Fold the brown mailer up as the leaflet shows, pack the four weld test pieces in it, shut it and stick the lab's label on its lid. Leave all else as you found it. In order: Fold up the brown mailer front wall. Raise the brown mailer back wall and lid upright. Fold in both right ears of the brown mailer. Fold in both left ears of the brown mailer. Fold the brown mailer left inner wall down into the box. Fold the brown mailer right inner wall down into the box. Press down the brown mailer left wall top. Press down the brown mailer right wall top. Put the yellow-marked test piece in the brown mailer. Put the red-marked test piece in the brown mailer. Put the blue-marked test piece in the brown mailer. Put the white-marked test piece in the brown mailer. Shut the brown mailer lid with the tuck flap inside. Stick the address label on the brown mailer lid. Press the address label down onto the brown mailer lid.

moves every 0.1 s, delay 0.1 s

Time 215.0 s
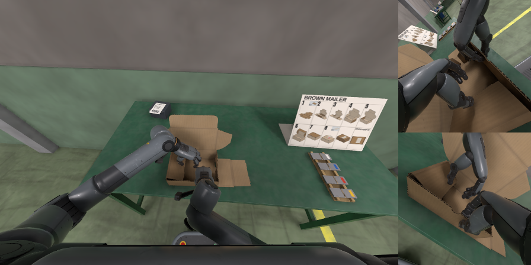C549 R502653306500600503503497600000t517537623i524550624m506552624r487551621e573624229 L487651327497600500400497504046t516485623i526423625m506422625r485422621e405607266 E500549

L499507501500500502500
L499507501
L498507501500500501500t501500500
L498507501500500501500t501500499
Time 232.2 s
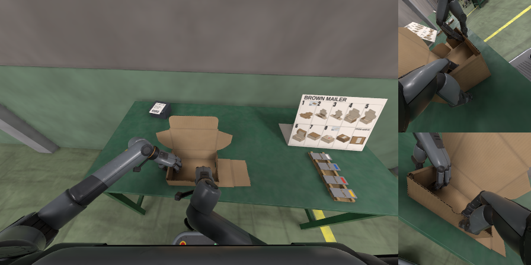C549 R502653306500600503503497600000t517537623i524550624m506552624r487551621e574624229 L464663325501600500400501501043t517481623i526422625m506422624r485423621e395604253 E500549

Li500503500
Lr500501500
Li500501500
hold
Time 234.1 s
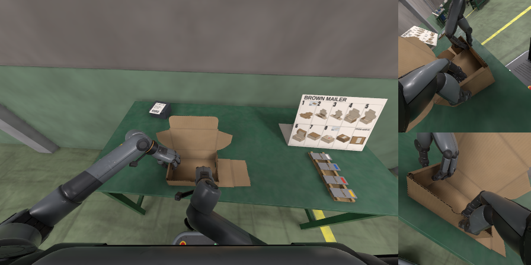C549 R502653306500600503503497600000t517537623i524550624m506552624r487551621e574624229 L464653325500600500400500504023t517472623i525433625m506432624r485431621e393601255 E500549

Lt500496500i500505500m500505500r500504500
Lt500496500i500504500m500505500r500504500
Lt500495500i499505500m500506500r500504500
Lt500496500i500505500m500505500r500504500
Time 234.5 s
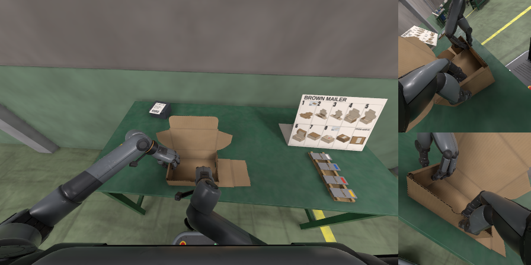C549 R502653306499600503503497600000t517537623i524550624m506552624r487551621e574624229 L464653325500600500400500504015t517469623i525437625m506438625r486435621e393601255 E500549

Lt500496500i500505500m500505500r500504500
Lt500496500i499506500m500506500r500504500
Lt500496500i500501500m500500499r500504500
Lt500500499i500502499m500501499r500505500
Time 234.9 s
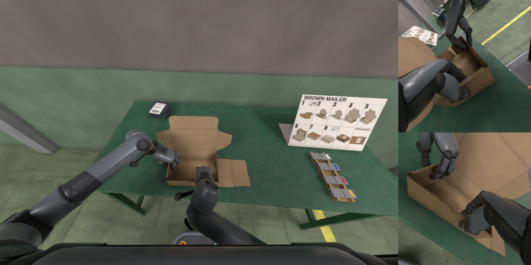C549 R502653306499600503503497600000t517537623i524550624m506552624r487551621e574624229 L464653325500600500400500504007t517465624i524442625m506442625r486440621e393601255 E500549

Lt501489496i499507497m500504498r501508500
Lt502478491i499514495m500508497r500505499
Lt504471487i499518493m500510496r500505498
Lr500506497
Lm500509496r500505498
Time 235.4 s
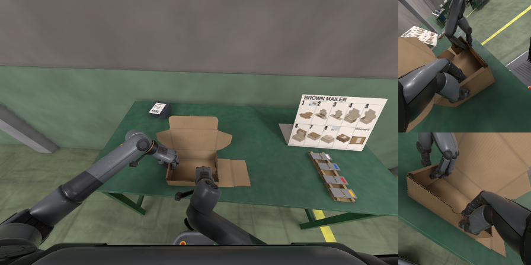C549 R502653306499600503503497600000t517537623i524550624m506552624r487551621e574624229 L464653325500600500400500504004t517463623i524444625m506443624r487443621e393601255 E500549

Rt504527489m500498499 Lt504472487
Rt503520492i499484492r500499500
R500504500t501507498i500494498m500499500 L500501501
R500503500t500499500i500501500m500501500r500501500 L500502501
R500502500499501499500t500499500i500501500 L500503501
R500501500t500499500i500502500m500502500r500502500 L500504501
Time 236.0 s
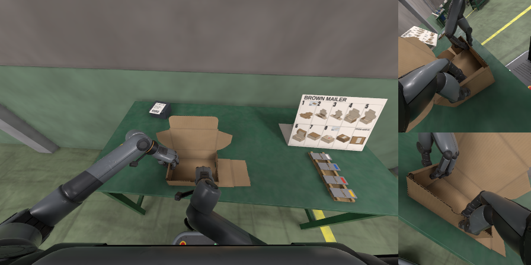C549 R502653306500600503503497600000t517535623i524552625m506553624r487552621e573624229 L465653325500600500400500504003t517463623i524444625m506443624r487443621e393602255 E500549

R500500500499500500500t501498500i500502500m500503500r500503500
R500498500499500500500t500494500i501509501m500508500r500505500
R501493500t500489500i501514500m500512500r499515500
R501488501t500485500i502519499m500515500r498518500
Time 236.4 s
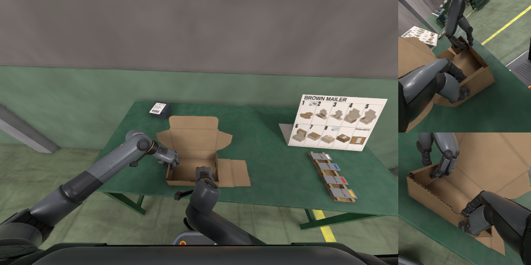C549 R502652305500600501504499600009t517532623i524557625m506558624r487556621e573625229 L465653325500600500400500504003t517463623i524444625m506443624r487443621e393602255 E500549

R501487502t500484500i502516499m500513500r499514500
R500487503t500490500i501512500m500513500r499510500
R502486504499498500500r499507500
R505486506499495500500t500499500
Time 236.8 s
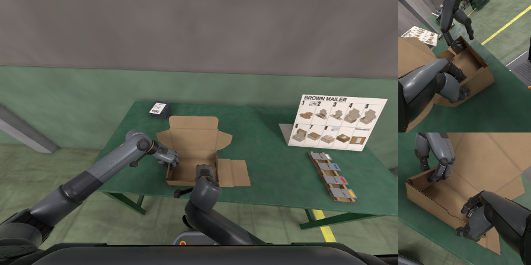C549 R503647306500600501503499600043t517516623i526576625m506575624r485574621e572625230 L465653325500600500400500504003t517463623i524444625m506443624r487443621e393602255 E500549

R508487507499494500500
R510487508498494500500
R513492508499490500500
R517497509500486500500
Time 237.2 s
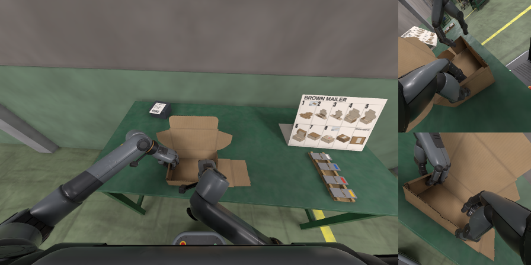C549 R506641308500600499494501600045t517516623i526578625m506578624r485577621e576624233 L465653325500600500400500504003t517463623i524444625m506443624r487443621e393602255 E500549

R520500509500484500500
R521500508500483500500
R520499507500483500500
R519499508500484500500 Lr500506497
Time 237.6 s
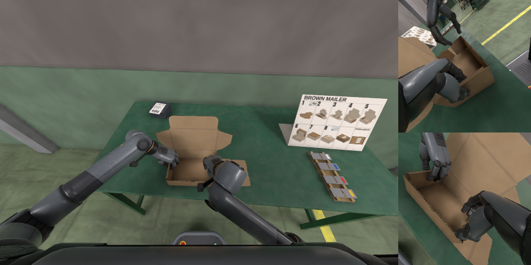C549 R515640311500600499469501595045t517516623i526578625m506578624r485578621e588619233 L465653325500600500400500504003t517463623i524444625m506443624r487443621e393602255 E500549

R520499508500484500500e530483505
R520499509500484500500
R520499509500484500500
R520500508499484500500
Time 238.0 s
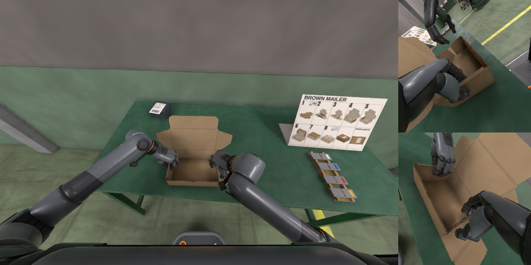C549 R523640315501600500447501585045t517516623i526578625m506578624r485578621e601611235 L465653325500600500400500504003t517463623i524444625m506443624r487443621e393602255 E500549

R520500508499484500500
R520500508500484500500
R520500508500484500500
R521500508500484501500
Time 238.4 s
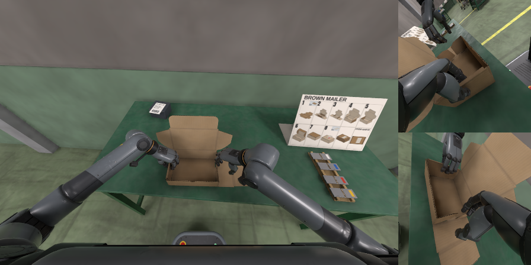C549 R532639318501600500428501569045t517516623i526578625m506578624r485578621e611602237 L465653325500600500400500504003t517463623i524444625m506443624r487443621e393602255 E500549

R520501506500484502500
R520503504501485504500
R520504503501485505500
R520505503501485504500
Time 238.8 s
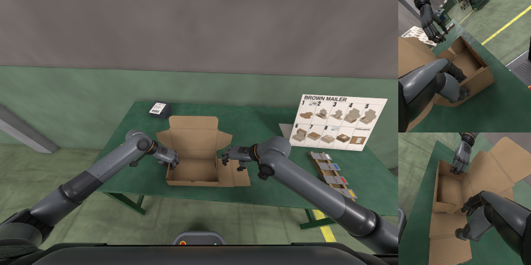C549 R541640320497600501414497550045t517516623i526578625m506578624r485578621e617593238 L465653325500600500400500504003t517463623i524444625m506443624r487443621e393602255 E500549

R520506503501485504500
R520506504501485504500
R520506504501485504500
R520505504501485505500 Lt505473488m500508497r500505498
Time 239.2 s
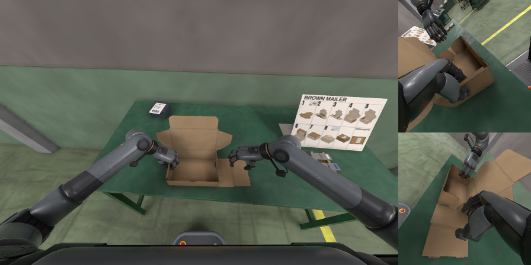C549 R549642321491600502405490529045t517516623i526578625m506578624r485578621e620588239 L465653325500600500400500504003t517463623i524444625m506443624r487443621e393602255 E500549

R521505504501485505500
R520505503501486505500
R516507502501491508500
R511509502501496512500
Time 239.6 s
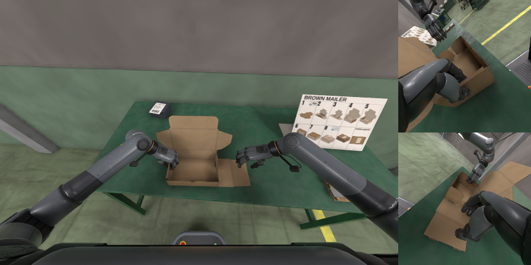C549 R558644322482598501402482508045t517516623i526578625m506578624r485578621e619590240 L465653325500600500400500504003t517463623i524444625m506443625r487443621e393602255 E500549

R510512501501498514500
R510512500501499514500
R510512500500499514500 L499503501499500499500
R511512501500499514500 L498503501499499497500
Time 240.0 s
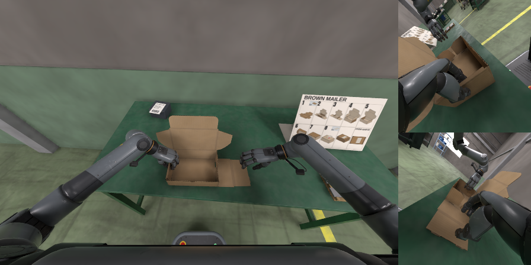C549 R562649322462592503408462505045t517516623i526578625m506578624r485578621e615596239 L464653325500600500400500504003t517463623i524444625m506443625r487443621e393602255 E500549

R511513501500499514500 L497503501500499497500
R510513501500499513500 L496503500500500497500
R505513500500499511500 L496503500499500496500
R501514499500499509500 L496503499499499496500
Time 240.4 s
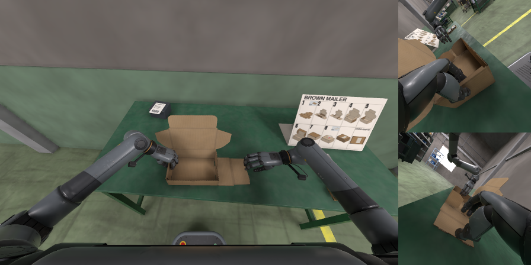C549 R565654322443582502418443504045t517516623i526578625m506578624r485578621e610602241 L464653325505600500400505504003t517463623i524443625m506443625r487444621e393602253 E500549

R500515499500500508500 L496503499500500497500
R500515500500500507500 L497503499500500497500
R499509501500500504500
hold
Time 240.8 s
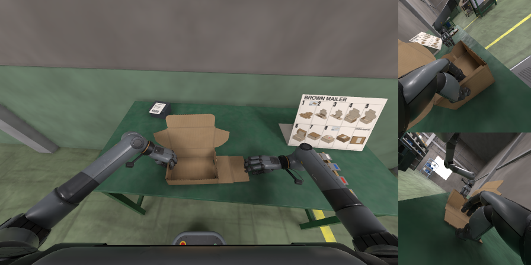C549 R565659322434575502425434503044t517517623i526578625m506578624r485578621e606606244 L463653325510599500401510504003t517463623i524443625m506443625r487444620e393602252 E500549

R499501500500500500500
hold
Rt499498500
L499505499
Rt499497501 L499506499
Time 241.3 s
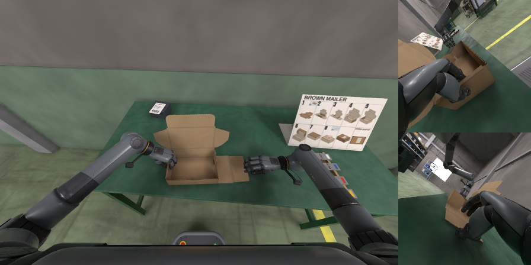C549 R565660322434575502425434503044t517517623i526578625m506578624r485578621e606606244 L463653325510599500401510504003t517463623i524443625m506443625r487444620e393602252 E500549

hold
L499507499
Rt500496500 L498507499
L497507499
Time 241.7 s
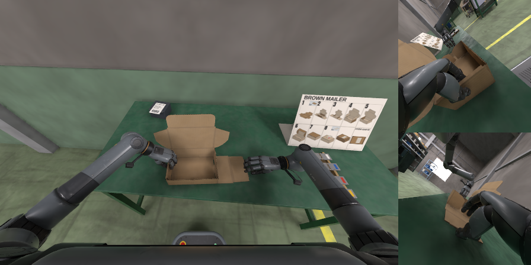C549 R565659322434575502425434503044t517517624i526578625m506578624r485578621e606606245 L463653326510599500401510504003t517463623i524443625m506443625r487444620e393602252 E500549

hold
L496508499
Rt500495500
L495507499
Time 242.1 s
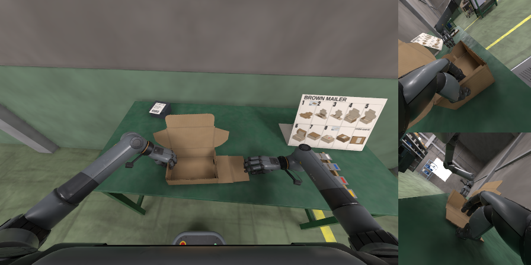C549 R565660322434575502425434503044t517517624i526578625m506578624r485578621e606606245 L462653326511599500401511504003t517463623i524443625m506443625r487444620e392602252 E500549

L495508499
R500501500t500495500 L495508499
hold
hold
